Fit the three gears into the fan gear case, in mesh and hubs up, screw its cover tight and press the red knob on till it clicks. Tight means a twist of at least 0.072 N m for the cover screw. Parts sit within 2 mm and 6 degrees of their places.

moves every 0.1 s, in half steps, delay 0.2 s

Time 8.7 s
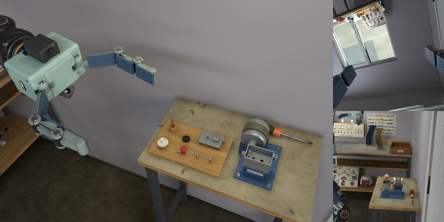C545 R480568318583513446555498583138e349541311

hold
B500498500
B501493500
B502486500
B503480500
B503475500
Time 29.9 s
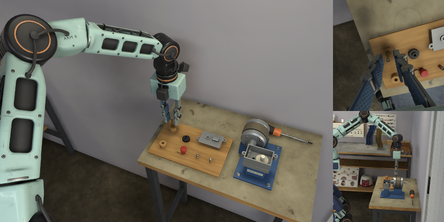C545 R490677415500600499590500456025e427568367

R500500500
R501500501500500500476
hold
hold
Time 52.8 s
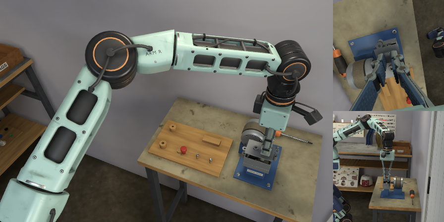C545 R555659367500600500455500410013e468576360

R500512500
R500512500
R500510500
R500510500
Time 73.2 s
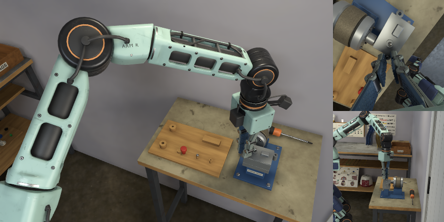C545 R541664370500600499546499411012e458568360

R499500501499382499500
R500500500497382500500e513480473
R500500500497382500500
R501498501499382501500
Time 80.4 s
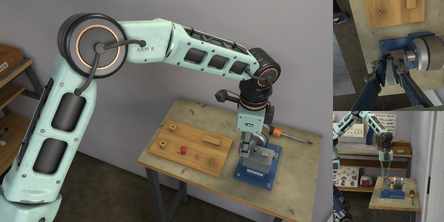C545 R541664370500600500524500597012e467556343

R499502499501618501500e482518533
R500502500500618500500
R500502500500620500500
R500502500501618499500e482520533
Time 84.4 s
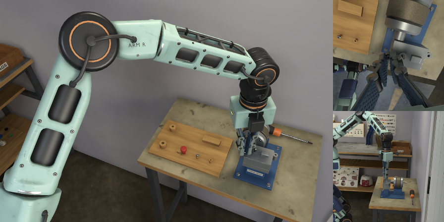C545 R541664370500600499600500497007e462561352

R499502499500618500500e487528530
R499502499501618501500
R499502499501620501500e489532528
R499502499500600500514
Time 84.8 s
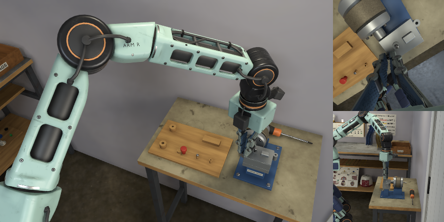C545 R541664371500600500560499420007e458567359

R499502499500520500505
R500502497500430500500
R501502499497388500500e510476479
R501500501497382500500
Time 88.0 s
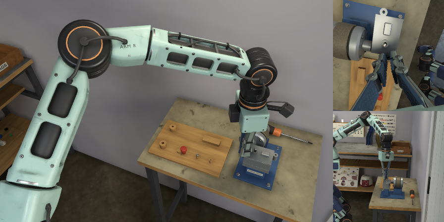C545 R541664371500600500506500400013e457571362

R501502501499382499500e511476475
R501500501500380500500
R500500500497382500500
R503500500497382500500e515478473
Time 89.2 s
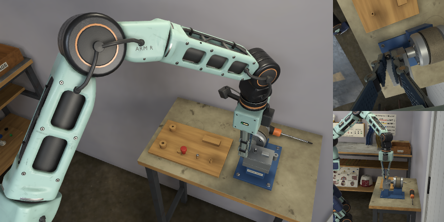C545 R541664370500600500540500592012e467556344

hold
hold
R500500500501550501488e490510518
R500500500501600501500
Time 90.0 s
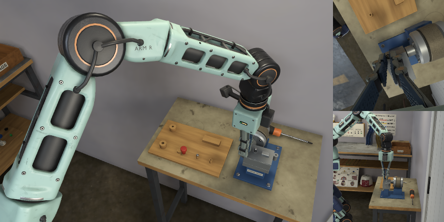C545 R541664370500600500565500576008e465557346

R500502500500618500500
R499502499500618500500e483524531
R499502499503618500500
R499502499503618500500
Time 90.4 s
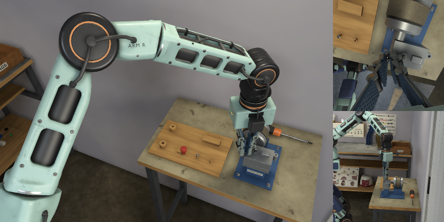C545 R541664370500600500600500497008e462562353

R499502499501618501500e486530531
R499502499500618500500
R499502499500618500500
R500502497500604500514e492528523
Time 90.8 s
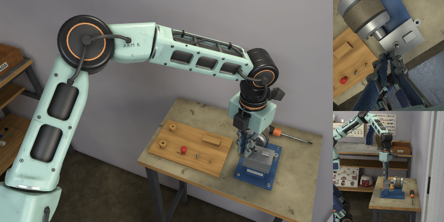C545 R541664370500600500560500420008e458567359

R500502497500518500505
R500502497499430501500
R501502499499388501500e511474477
R503502500497380500500
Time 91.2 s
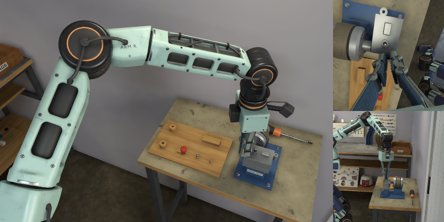C545 R541664370500600499506499400013e457571363

R501502501497378500500
R501502501500380500500e513476473
R501500501500382500500
R500500500497382500500
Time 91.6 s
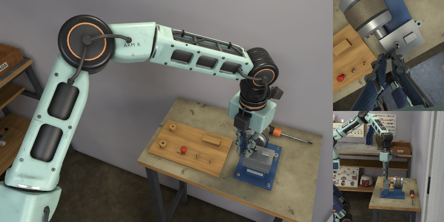C545 R541664370500600499580499440013e460565357

R500500500497382500500
R500500500499382501500e514482472
R501500501500382500500
R500500503499380499500
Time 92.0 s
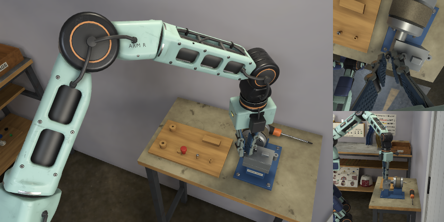C545 R541664370500600499597500525013e463560350

R500500500499380499500e515484473
R500500500497398500487
R500500500500482500500
R501500499503570500500
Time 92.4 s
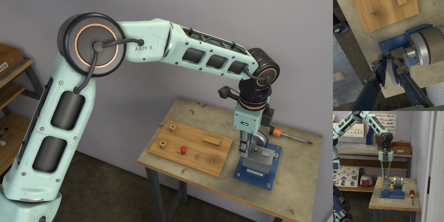C545 R541664370500600500540500592013e466556344

R501500499503612500500e483516528
R500500500500620500500
R500500500500618500500
R500500497503620500500e483520531
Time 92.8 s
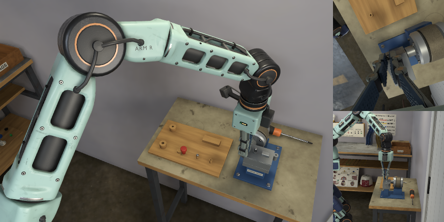C545 R541664370500600500564500576008e465557346

R500500497503618500500
R499500499500616500500
R499500499500618500500
R499502499500618500500e485528533
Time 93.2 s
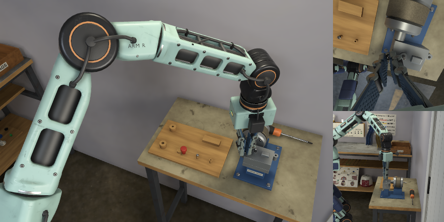C545 R541664371500600500600500497007e462562353

R499502499501618501500
R499502499500618500500e487530530
R497502497500620500500
R497502497501604499514e490526524
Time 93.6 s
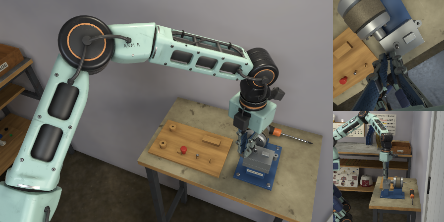C545 R541664371500600500560500420007e459567359

R497502497500518500505
R499502499499430501500
R501502499499388501500e511476477
R501502501497380500500
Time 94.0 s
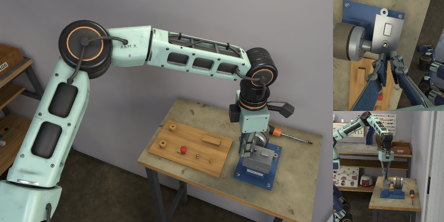C545 R541664371500600499506499400012e457571363

R501502501497382500500
R501502501500382500500e513476473
R501500501500382500500
R500500503497380500500
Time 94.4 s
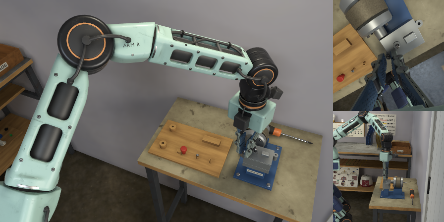C545 R541664370500600499580499440012e459565357

R501500501497382500500
R500500500499380501500e515482473
R500500500500382500500
R500500500499384499500
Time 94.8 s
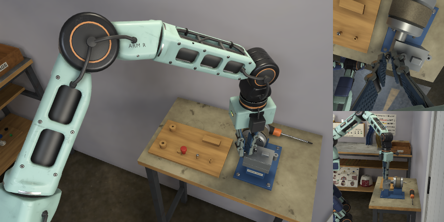C545 R541664370500600499597500525013e463560351

R501500499497382500500
R500500500497388500500e515490476
R500500500500430500500
hold
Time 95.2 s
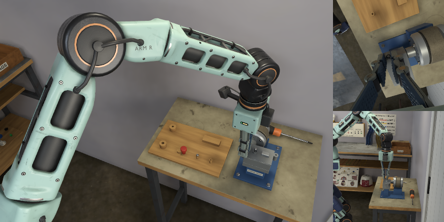C545 R541664370500600499541501591013e467556344

hold
hold
R500500500500548500487
R500500500501594501500
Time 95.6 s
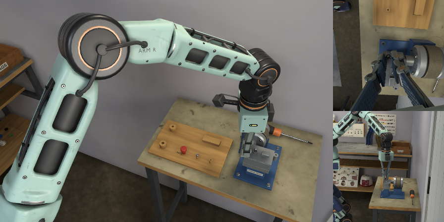C545 R541664370500600500511500599013e468556342

R499502501503610500500e483514531
R500500500501614499500
R500502500500614500500
R500500500501598501504
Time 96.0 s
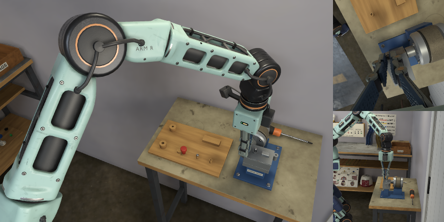C545 R541664370500600500562500578008e465557346

R500500500500518500500e496506507
R500500500499434499500
R500500500497396500500
R501500499497388500500e517486475
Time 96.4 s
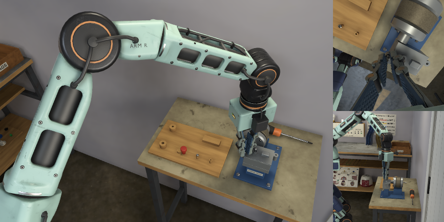C545 R541664370500600500594500534012e463560350

R500500500499386501500
R500500500500394500500
R501500499500434500500
R500500500
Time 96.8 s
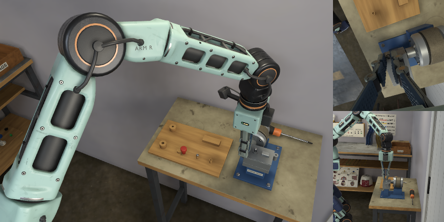C545 R541664370500600499539501592012e466557345

hold
hold
R500500500500502500488
R500500500500504500500
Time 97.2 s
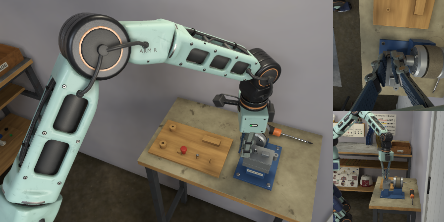C545 R541664370500600500511500599012e468556342

hold
R500500500500508500500
R500500500500526500500
R500500500500544500500e490506516
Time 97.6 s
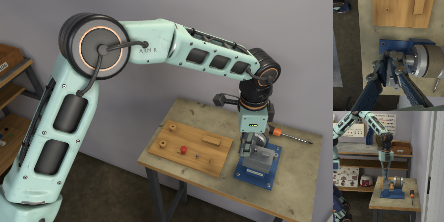C545 R541664370500600500513500599008e468556342

R500500500501554499500
R500500500500482500500
hold
hold
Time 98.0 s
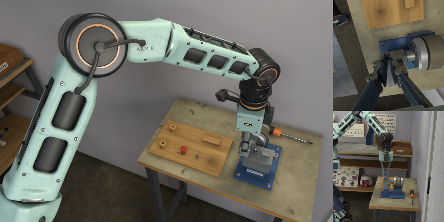C545 R541664370500600500540500592007e466556344

hold
hold
R501500499500522500500
R501500499501546499500
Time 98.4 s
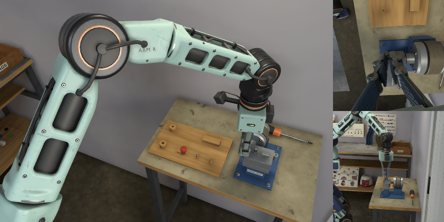C545 R541664370500600500523500597007e467556343

R501500499501556499500
R501500499500554500500
R501500499500540500500
R501500499500526500500
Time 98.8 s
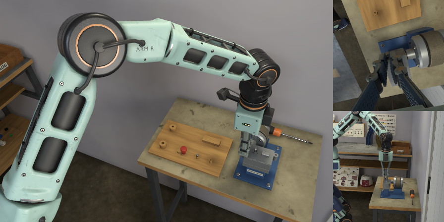C545 R541664370500600500548500588007e466556344

R500500500500520500500
R500500500500518500500
R500500500500518500500
R500500500500522500500
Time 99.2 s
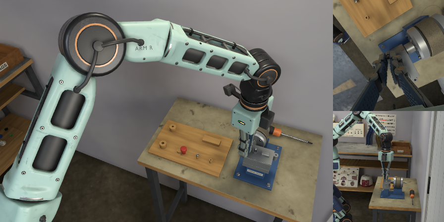C545 R541664370500600500567500574007e466557346

R500500500500534500500
R500500500501548499500e490508516
R500500500501554499500
R500500500500552500500
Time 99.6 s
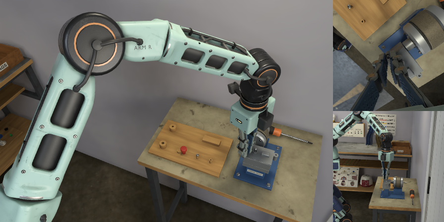C545 R541664370500600500580500560008e465558347

R500500500501540501500
R500500500501526501500
R500500500500518500500
R500500500500518500500
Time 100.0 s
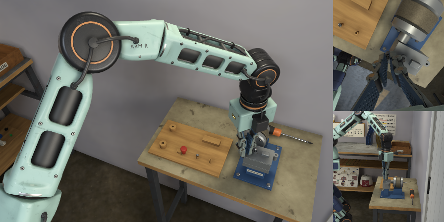C545 R541664370500600500596500528007e463559350

R500500500500518500500
R500500500500518500500
hold
hold
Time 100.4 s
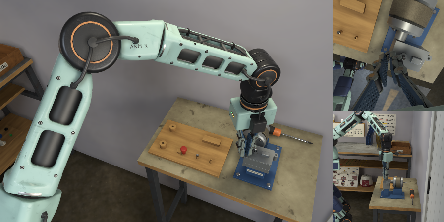C545 R541664370500600500599500514007e463560350

hold
R501500501500502500514
R501498501500502500506
R500498500
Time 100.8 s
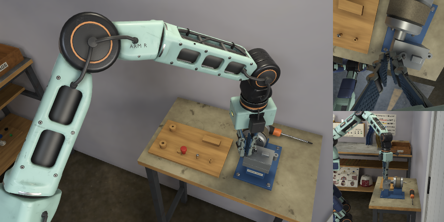C545 R541664370500600500600500510007e463560351

hold
hold
hold
hold
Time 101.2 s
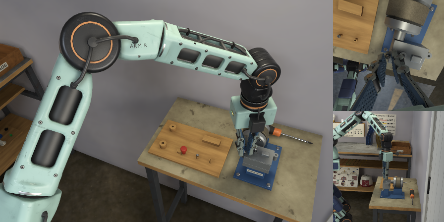C545 R541664370500600500600500509014e463560351

hold
R500490500e492498503
R496478501500504500506
R476474510500524500500
R456480518501548499500
R436496527501574499500
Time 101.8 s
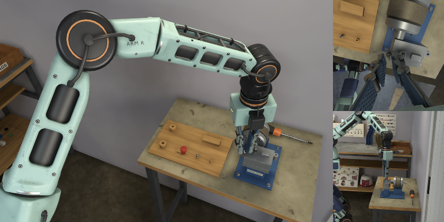C545 R540661370500600500600500505018e462560351

R431514530501596501500e435506531
R431524530501604501500e434516538
R434528527501604501500e438520537
R436532527501606501500e441524537
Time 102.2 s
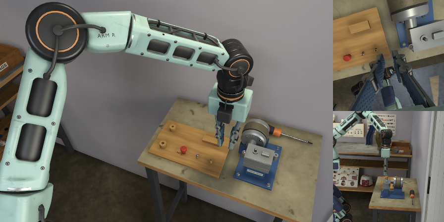C545 R527661376501600500585500447020e450558355

R438540526501604501500e444532537
R449548523501590501500e455536534
R462552516501572501500e468536530
R477548509501542501500
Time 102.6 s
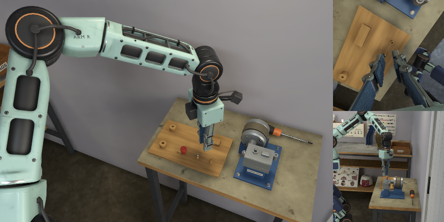C545 R513669382501600500524500403020e436563363

R490538504
R496522501
hold
hold
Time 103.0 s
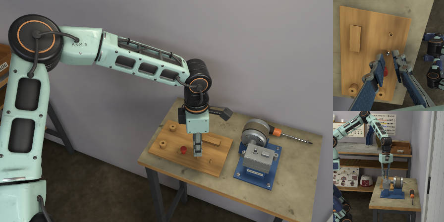C545 R509678383500600500498500400020e432569367

hold
R500510500
R500520500
R500522500
R500520500
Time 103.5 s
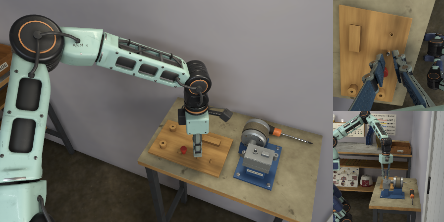C545 R509679383500600500498500400020e432570368

R501514501
R501508501
R499504501
hold
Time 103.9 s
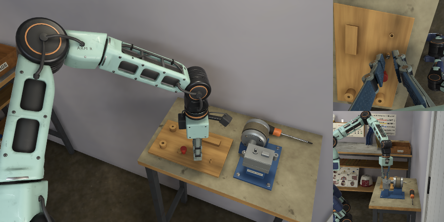C545 R509684383500600500498500400020e433572369

R500502500
R500500500500500500480
R500500500
hold
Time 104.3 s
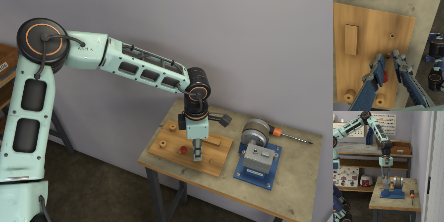C545 R509684384500600500498500400020e433572369

hold
hold
hold
hold
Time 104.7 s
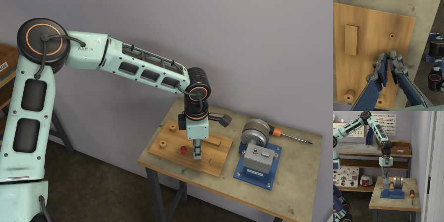C545 R509684384500600500498500400008e433572369

hold
R500496500
R500492500
R500486500
R500478500
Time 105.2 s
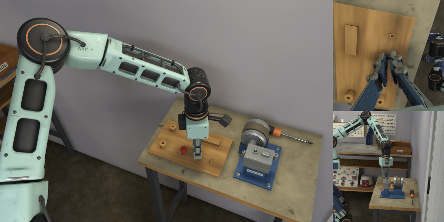C545 R509684384500600500498500400007e433572369

R501460499e489488492
R506444497
R513426496
R525414491
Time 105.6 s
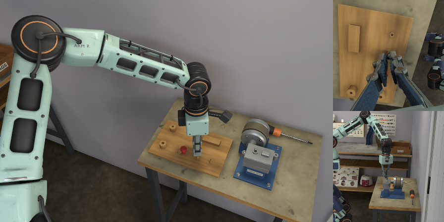C545 R509679384500600500498500400007e432569367

R549414484
R569422476e547490487
R588444469
R602466466
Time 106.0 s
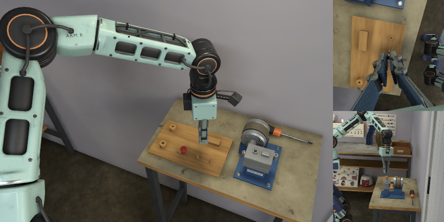C545 R515661382500600500498500400007e434563362

R607486463
R610496463e593534491
R610500463
R606506464500500497500
